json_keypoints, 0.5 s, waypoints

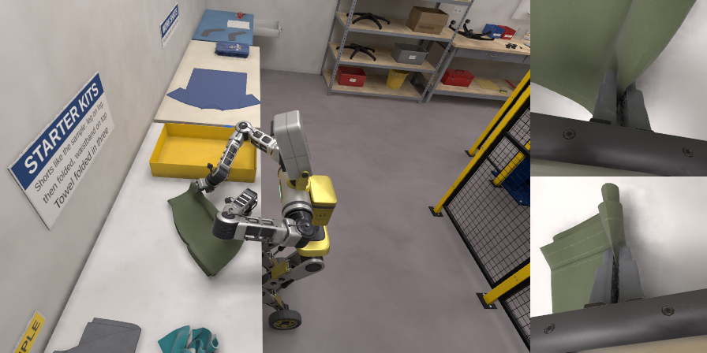R 503 -200 855, 57 -19 -80, -74 -55 -39, 4. L 310 54 857, 31 24 -92, -61 -69 -38, 6. Base. Camera 314 882 2010, -10 -72 -68, -99 4 11
{"right": {"points": [434.6, -177.5, 951.6, 511.5, -193.5, 860.1, 493.9, -206.5, 850.7]}, "left": {"points": [273.2, 25.2, 967.6, 302.2, 44.7, 852.1, 318.3, 62.9, 862.2]}, "base": [0.0, 0.0, 0.000]}

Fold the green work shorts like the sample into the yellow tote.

{"right": {"points": [434.7, -177.4, 951.6, 524.1, -184.1, 866.8, 481.2, -215.9, 843.9]}, "left": {"points": [271.4, 25.1, 966.8, 290.2, 33.1, 844.3, 329.0, 76.7, 869.7]}, "base": [-0.1, 0.0, 0.000]}
